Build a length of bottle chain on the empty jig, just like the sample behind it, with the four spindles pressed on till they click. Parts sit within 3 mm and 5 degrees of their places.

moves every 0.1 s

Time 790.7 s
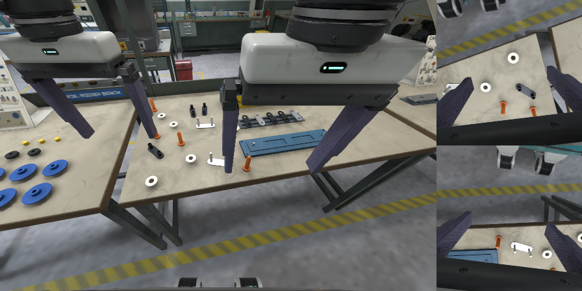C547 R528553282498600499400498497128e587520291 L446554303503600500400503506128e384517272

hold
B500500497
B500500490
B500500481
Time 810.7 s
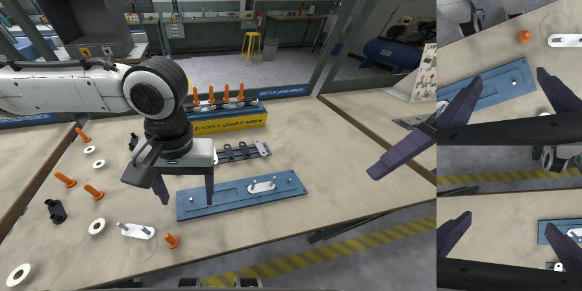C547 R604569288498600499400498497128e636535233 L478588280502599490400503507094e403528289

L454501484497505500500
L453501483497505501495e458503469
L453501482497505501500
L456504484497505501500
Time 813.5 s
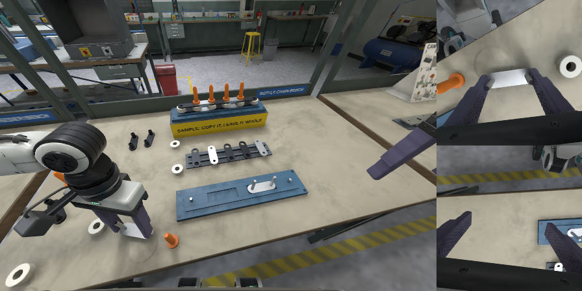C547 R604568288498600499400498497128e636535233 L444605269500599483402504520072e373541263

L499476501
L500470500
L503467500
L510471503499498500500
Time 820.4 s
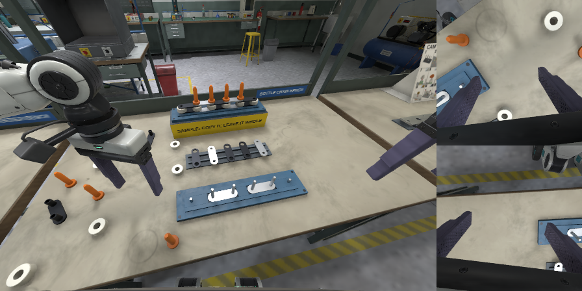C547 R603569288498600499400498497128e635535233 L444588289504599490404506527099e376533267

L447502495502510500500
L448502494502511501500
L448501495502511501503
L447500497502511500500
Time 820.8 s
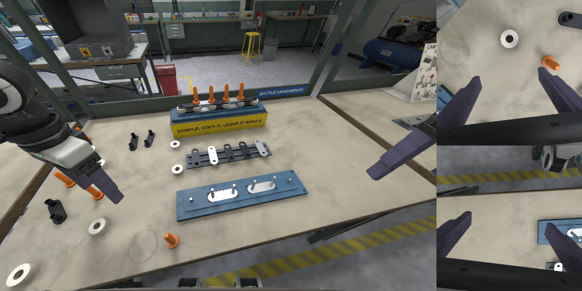C547 R603568288498600499400498497128e636535233 L421589287503600493410505542099e365537245

L448500497502511500500
L449500496502511501500
L448500496502511501497
L449501495502511500500
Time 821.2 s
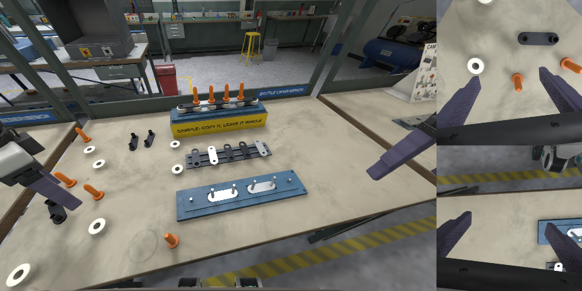C547 R603568288498600499400498497128e635535233 L397589285503600496418505557102e361539226

L454506494502510500500
L461511494502509501507
Re501500500 L472517497501507501500e501504482
L483522500501504500500
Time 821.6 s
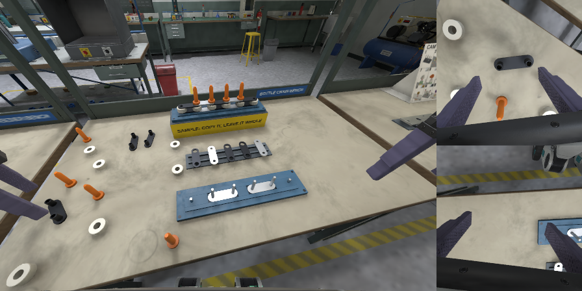C547 R603568288498600499400498497128e636535233 L380594283503600498426504567099e361540214

L493526501
L499529500
L501527500
L501523500
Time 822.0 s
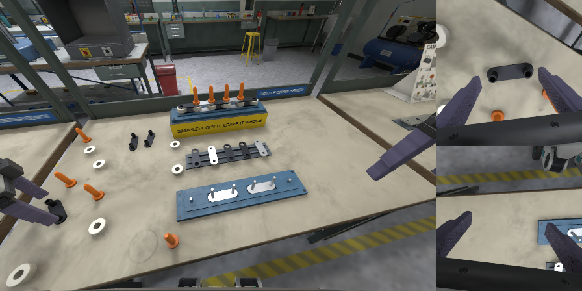C547 R604569288498600499400498497128e636535233 L378606283503600498427503568099e361540212

L501516500
L500509501
L500504501
hold
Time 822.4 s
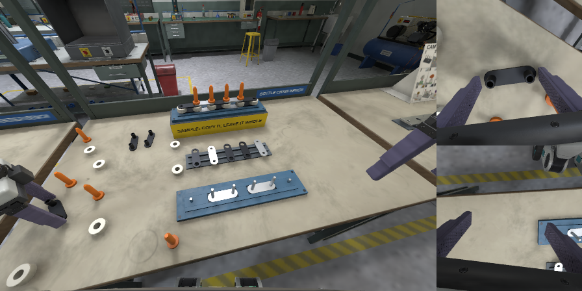C547 R604569288498600499400498497128e636535233 L378611283503600498427503568099e361540213

hold
hold
L500500500500500500467
hold
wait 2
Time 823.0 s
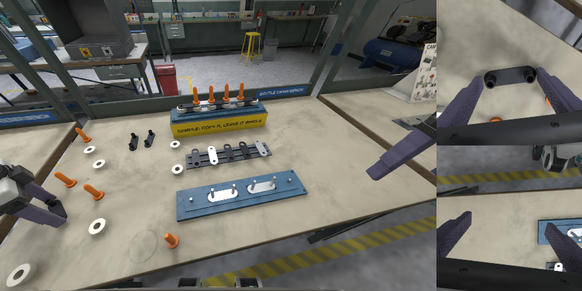C547 R603569288498600499400498497128e636535233 L378611283503600499427503568083e361540213

hold
hold
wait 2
L500495500
L500489499
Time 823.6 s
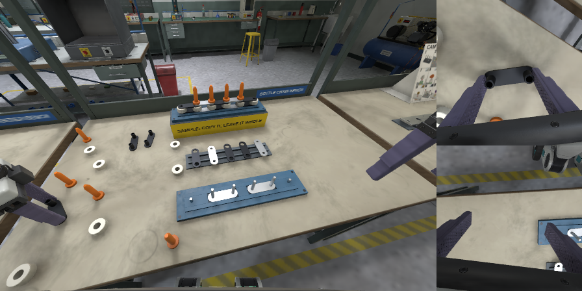C547 R604569288498600499400498497128e636535233 L378611283503600498427503568079e361540212

L500481499
L500473500
L500466500
L501463500
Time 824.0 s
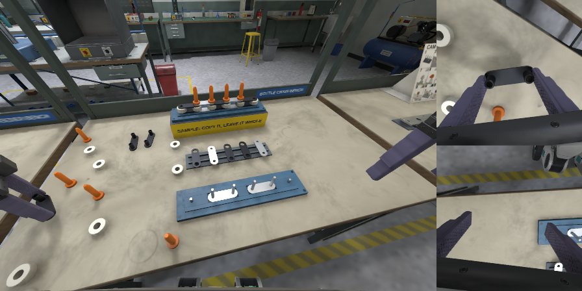C547 R604569288498600499400498497128e636535233 L378599283503600499427503568079e361540212

L505465501
L510469502500498500500
L521477503500496500500
L532486504499494500500
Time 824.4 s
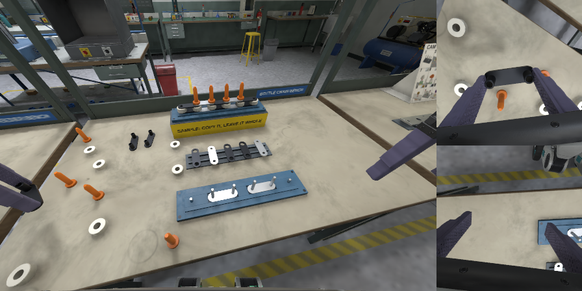C547 R604568288498600499400498497128e636535233 L384586284503600499425503566079e361539216

L542494504499492500500
L547499505500491500500
L550500507500491499500
L552500508500490499500e506494540
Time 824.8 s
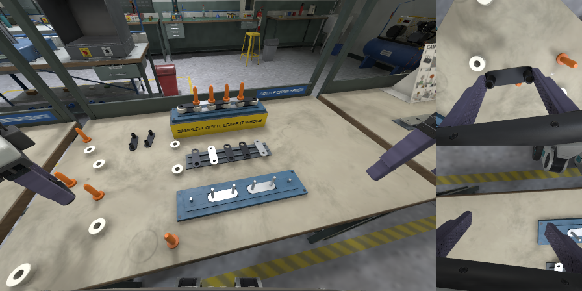C547 R604568288498600499400498497128e636535233 L404584286502600499417502556079e361538230

L552499507500490499500e508492542
L551498505500490499500e511491542
L550501503500490499500
L549503503500491500500
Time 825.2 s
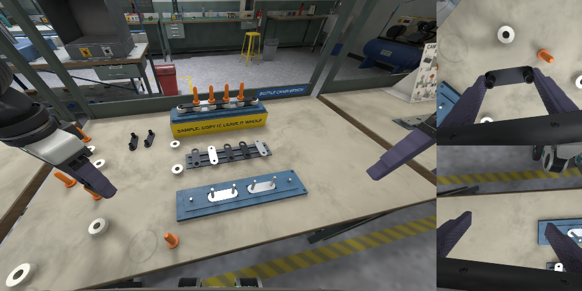C547 R604568288498600499400498497128e636535233 L426584288502600499409502542079e366534249

L550503504500491499500
L550502505500490499500
L552501505500490499500
L553501505500490499500
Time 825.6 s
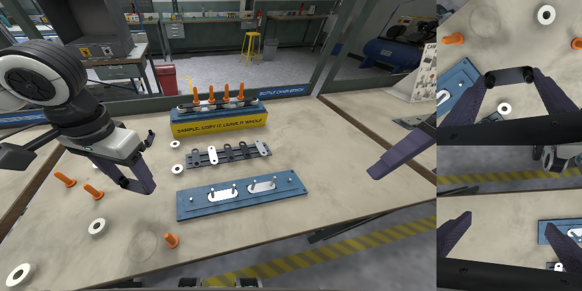C547 R604568288498600499400498497128e636535233 L449585290502600500404502529079e379531270

L553500505500490499500e541490539
L552499504500490499500e543489534
L550497504501491499500e544491530
L550497504501491499500e545492525
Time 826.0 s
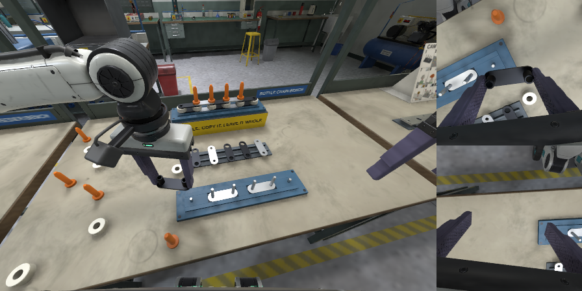C547 R603569288498600499400498497128e635535233 L472585291502600500401502514079e398527287

L551499505500490499500e547493522
L552499505500490499500e549494519
L552499506501491499500e549494515
L551500507501491499500e549496510
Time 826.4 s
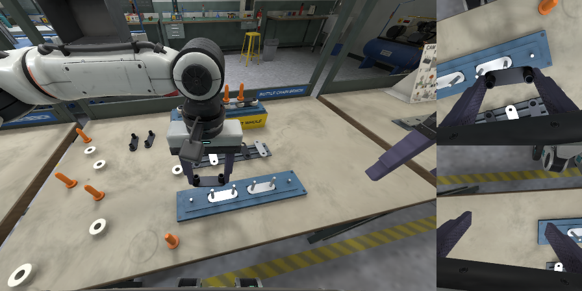C547 R603569288498600499400498498128e636535232 L496586294502600500400502499079e421525295

L548501507500491499500
L543503506500491499500
L534506505501493499500
L523510504501496499500
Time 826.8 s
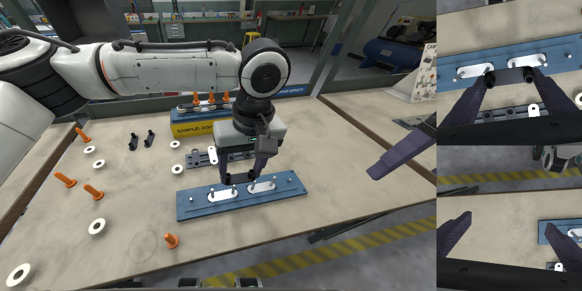C547 R603568288498600499400498497128e635535233 L515587296502600500401502486079e439524297

L512512503
L505512502
L502508502
L501505501
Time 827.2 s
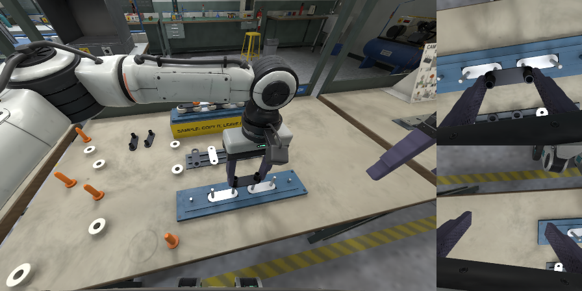C547 R603568288498600499400498497128e636535233 L519591297503600501401503485079e443527298

L500503500
L499502499
L499501500
hold
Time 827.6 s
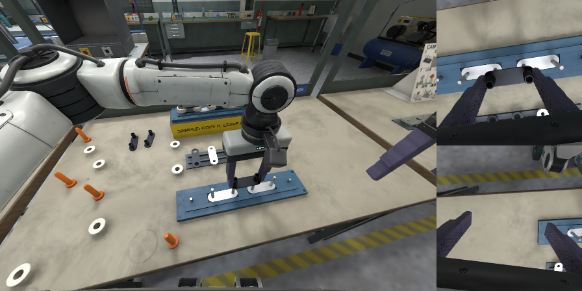C547 R603568288498600499400498497128e636535233 L518593297503600501401503485079e442528298

L500500500500499500500
hold
hold
L500501500
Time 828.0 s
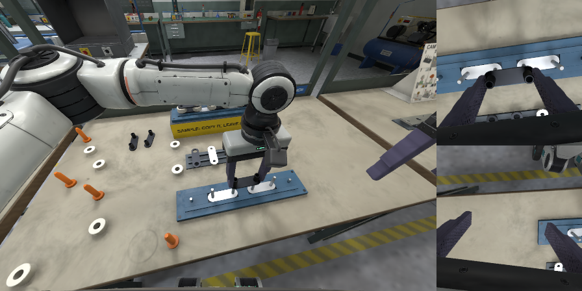C547 R604568288498600499400498497128e636535233 L518593297503600501401503484079e442528298

L500502500
L500503500
L500504500
L500505500
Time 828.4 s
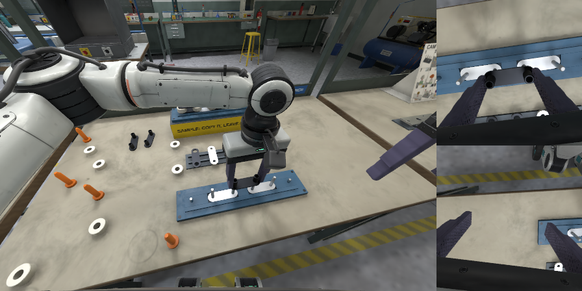C547 R604568288498600499400498497128e636535233 L518594297503600501401503484079e442528298

L501504500
L501502500
hold
hold
L500503500
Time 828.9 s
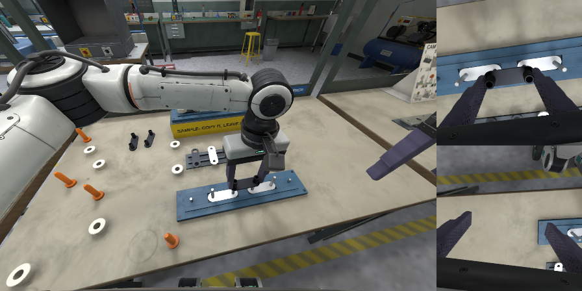C547 R604568288498600499400498497128e636535233 L519595297503600501401503485079e443529298

L500507500
L500511500
L500513500
L500515500
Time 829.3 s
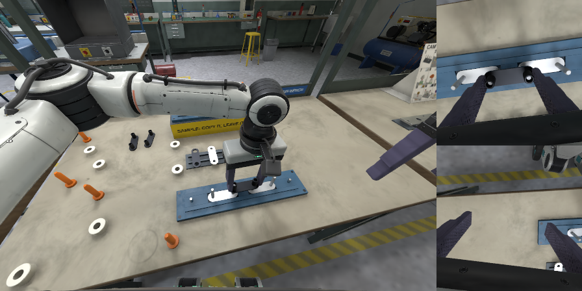C547 R604568288498600499400498497128e636535233 L519600297503600501401503484079e443532298

L500515500e501503500
L500512500e501503500
L499508499e500505501
L499506499e499503500
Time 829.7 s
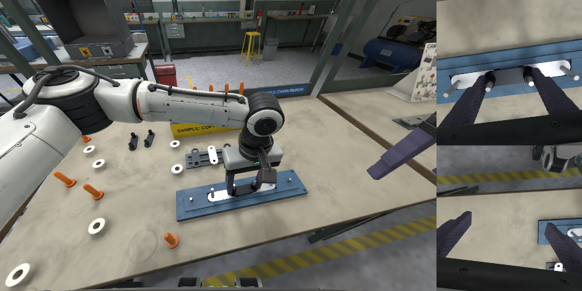C547 R603569288498600499400498498128e635535232 L518606297503600501401503485079e443534298

Re500501500 L499504500
hold
hold
L500501500
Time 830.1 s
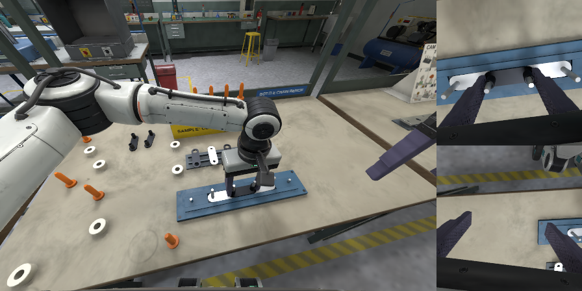C547 R603569288498600499400498497128e636535233 L518607297503600501401503485079e443534298

hold
L500501500500500500519
hold
hold
hold
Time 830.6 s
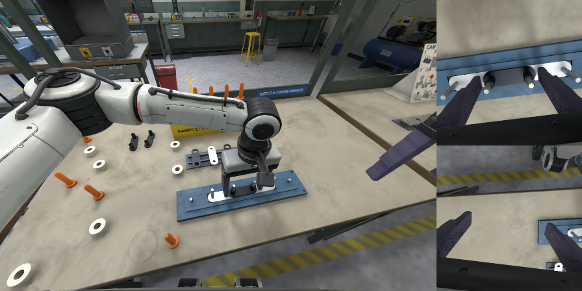C547 R604569288498600499400498497128e636535233 L518607297503600501401503485098e443534298

hold
hold
L500496500
L501491501
L501483501
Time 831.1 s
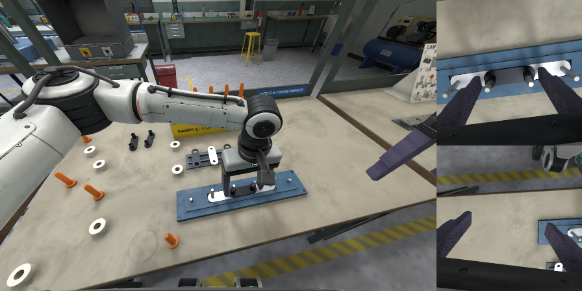C547 R604569288498600499400498497128e636535233 L518605297503600501401503484098e443533298

L500476500
L498472501500501500500
L494471503500502501500
L486476508499505500500
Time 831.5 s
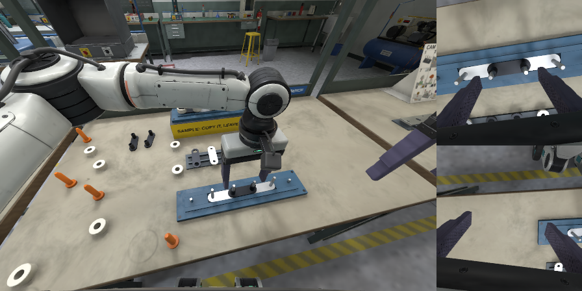C547 R603569288498600499400498497128e636535233 L517594298503600501401503486098e441527298

L478483514500509500500
L467493518500513500500
L460500520500516500500
L455504521500517501500
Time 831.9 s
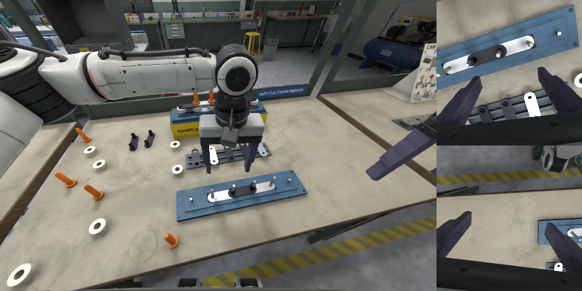C547 R603569288498600499400498497128e636535233 L503589305504600501400504505098e428527297

L454504522500518501500
L455502523500518500500
L456501524500518500500e467502490
L455501523500518501500e470501489
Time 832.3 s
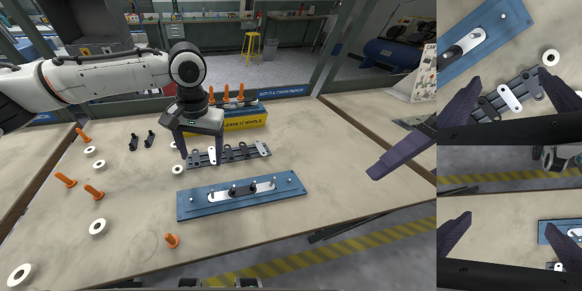C547 R604569288498600499400498497128e636535232 L483591315504600500405504532098e412530293

L455500522500517501500e472502488
L455501522500517501500e474504488
L455501524500518501500e477504488
L456501524500518500500e479503488
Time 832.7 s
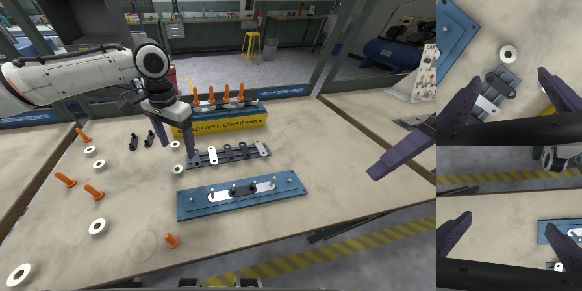C547 R604568288498600499400498497128e636535233 L462591326503600498417503556098e400531288

L456501523501518500500
L456502523501518501500
L455503523500518501500
L455503523500518500500
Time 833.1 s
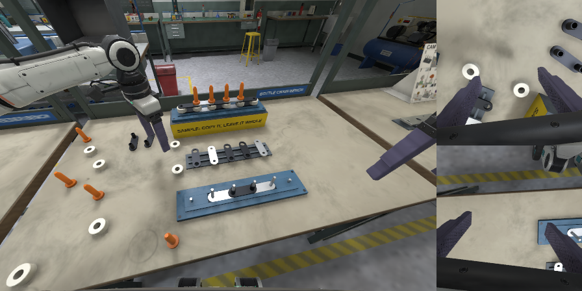C547 R603568288498600499400498497128e636535233 L442591336503600497436504576098e392533283

L455503523501518500500
L455502523501518501500e494499495
L456501523501518501500e498498499
L458502523501517501500e501500501
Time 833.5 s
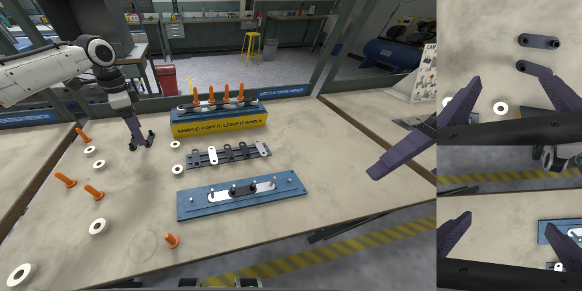C547 R603569288498600499400498497128e636535232 L422593347502600497459504591098e390534281

L461506522501516501500e504502503
L469509518501514500500
L478514512501510500500
L487522506501505501500
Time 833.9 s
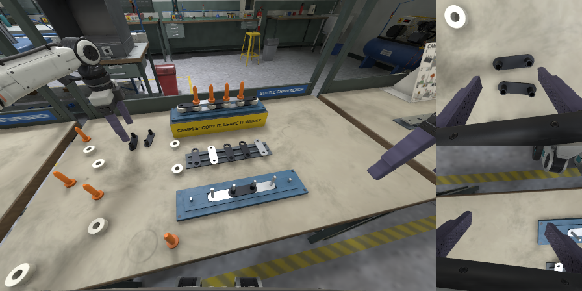C547 R604568288498600499400498497128e635535233 L407596355502600497478504598098e391535283

L493527503501502501500
L497527502
L500524501
L501517501
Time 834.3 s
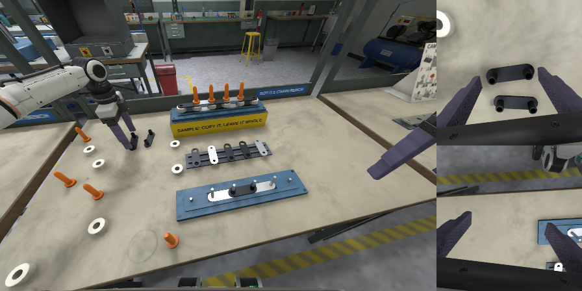C547 R603568288498600499400498497128e636535233 L405607355502600497480503598098e391541283

L501510500
L501505500
hold
L500500500
hold
L500500500500500500468
hold
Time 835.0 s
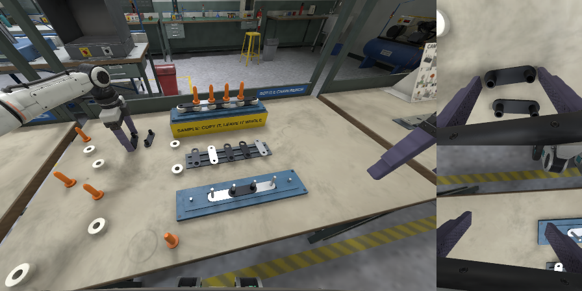C547 R604568288498600499400498497128e635535233 L406610356501600498480503598098e391542283

hold
hold
hold
hold
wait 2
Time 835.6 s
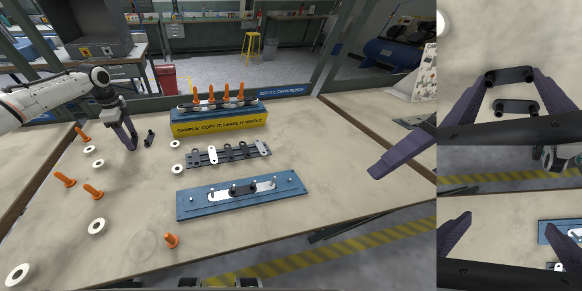C547 R604568288498600499400498497128e635535233 L406610356501600498480503598079e391542283

L500495499
L500489499
L500481500
L500474500e501486501
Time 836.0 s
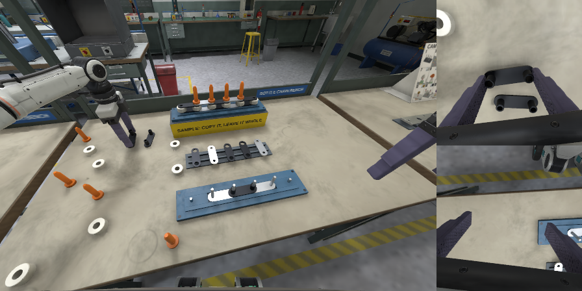C547 R604568288498600499400498497128e636535233 L406604355501600498480503598079e391540283

L501470498499498500500e501484500
L504471495499496500500e499486498
L512477489500493500500
L520483483500489500500
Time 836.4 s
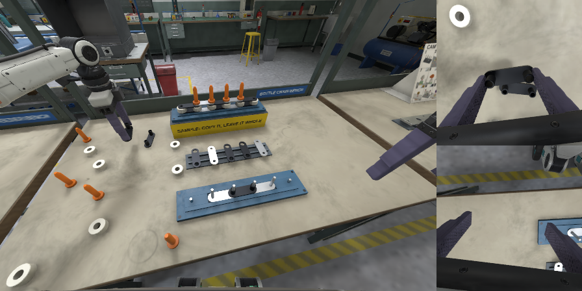C547 R603569288498600499400498497128e636535233 L409594352501600498472502596079e390535281

L526489479500486500500
L530493477499484500500
L532496476499482500500
L534497476499482499500
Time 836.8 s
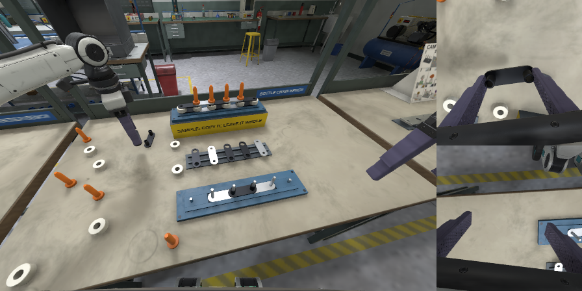C547 R604568288498600499400498497128e636535233 L423591341501600498448502586079e387534279

L533498474499483499500
L532498473499483499500e499496499
L532497473500482500500e500495499
L533497473500482500500e503496502
